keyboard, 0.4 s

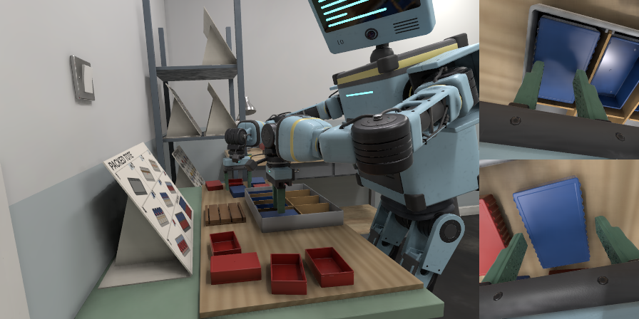R -20 299 1135, 0 100 0, -98 0 -18, 83. L 101 272 783, 0 100 0, -13 0 99, 36. Base. Camera 344, -1 16 99, 100 5 0

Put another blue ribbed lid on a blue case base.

R> f2 L> d8 r14 s33 q12 x2
